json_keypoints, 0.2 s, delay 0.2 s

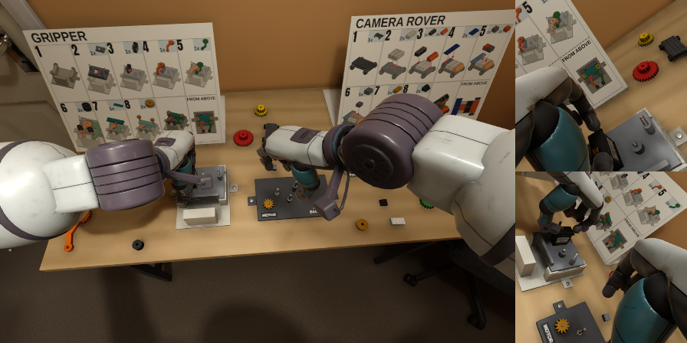R 694 -202 149, -1 0 -100, 71 70 0, 45, tips 20 13 151, 21 103 152, 8 54 93. L 735 11 86, 2 0 -100, -100 -8 -2, 19, tips 25 -30 134, 25 -83 136, 8 -55 78. Base. Camera 456 -154 601, 49 1 -87, 3 -100 0
{"right": {"points": [694.7, -202.0, 269.1, 670.9, -224.3, 149.2, 716.9, -178.9, 149.0], "thumb": [19.9, 13.5, 151.3], "index": [21.4, 102.7, 152.4], "middle": [8.1, 54.3, 92.9]}, "left": {"points": [732.2, 12.0, 205.8, 715.5, 9.9, 85.4, 754.6, 13.0, 86.3], "thumb": [24.6, -29.8, 134.1], "index": [25.5, -83.5, 136.1], "middle": [8.5, -55.4, 78.2]}, "base": [0.0, 0.0, 0.000]}

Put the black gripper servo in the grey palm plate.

{"right": {"points": [694.9, -202.3, 269.1, 671.3, -224.4, 149.2, 716.9, -179.3, 149.1], "thumb": [20.3, 13.2, 151.0], "index": [21.5, 102.5, 152.5], "middle": [8.3, 54.3, 93.2]}, "left": {"points": [731.5, 14.8, 199.0, 722.8, 10.9, 78.8, 746.9, 13.2, 79.4], "thumb": [25.3, -40.1, 130.0], "index": [27.5, -71.1, 131.1], "middle": [8.5, -55.3, 78.8]}}
